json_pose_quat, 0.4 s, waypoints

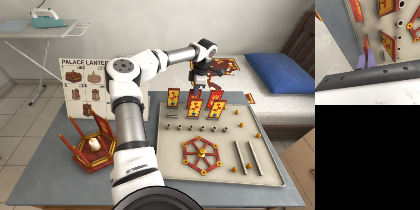R 814 -185 132, 0 0 -100, -100 6 0, 5. Base. Head 0 47. Camera 250 0 646, 68 0 -73, 0 -100 0
{"arm": {"position": [0.814, -0.185, 0.132], "rotation": [0.002, -0.684, 0.729, 0.000], "gripper": 0.005}, "base": [0.000, 0.000, 0.000], "head": [0.001, 0.822]}

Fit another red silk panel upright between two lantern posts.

{"arm": {"position": [0.814, -0.185, 0.149], "gripper": 0.000}}
